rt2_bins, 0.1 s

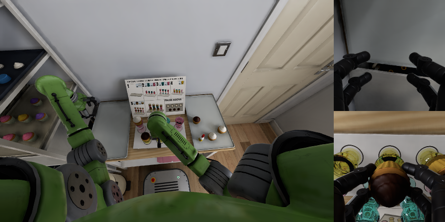R 361 15 104, 14 0 -99, 1 100 0, 36, tips 18 -26 146, 18 26 147, -18 23 146, -18 -24 147. L 510 407 229, 21 0 -98, -98 0 -21, 57, tips 18 36 147, 18 -36 147, -18 -36 147, -18 36 147. Base. Camera 102 -5 781, 54 -5 -84, -9 -100 0

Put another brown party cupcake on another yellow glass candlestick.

0 128 128 127 128 128 128 212 128 128 128 128 128 128 128 128 128 128 128 128 128 128 128 128 128 128 141 128 128 128 128 128 128 128 128 128 128 128 128 128 128 128
